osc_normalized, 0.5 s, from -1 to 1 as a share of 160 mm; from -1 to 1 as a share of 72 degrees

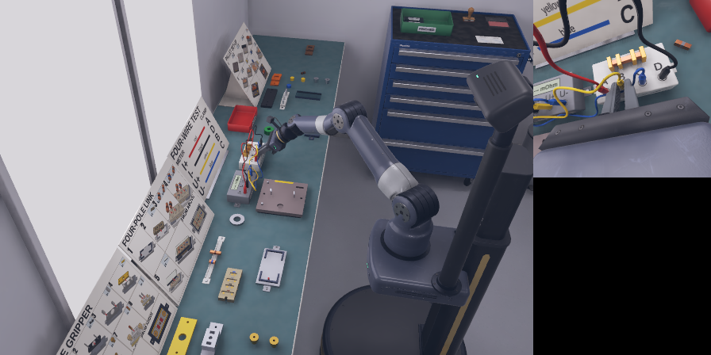R 648 -442 64, 71 -1 -71, -1 -100 0, 11. Base. Camera 306 1166 1335, 14 -74 -65, -98 -19 0

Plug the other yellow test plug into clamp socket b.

[-0.108, 0.006, 0.100, 0.000, 0.000, 0.000, -0.12, 0.000, 0.000, 0.000]
